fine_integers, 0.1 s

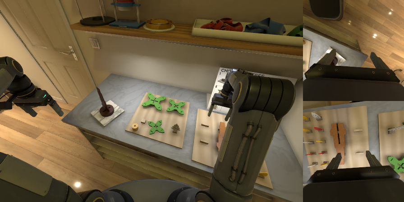R 441 -379 1001, -28 12 -95, 37 93 1, 78. L 399 461 1104, 0 0 -100, 0 100 0, 110. Base. Camera 53 -2 1521, 70 -2 -71, -3 -100 0
44069,-37861,100092,-5339,-27828,-939,7808,39911,46144,110357,-1,-31398,-24,11000,0,0,0

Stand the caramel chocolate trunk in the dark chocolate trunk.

44056,-37967,100054,-5340,-27825,-922,7808,39896,46028,110414,-1,-31399,-18,11000,-1156,-3422,-2
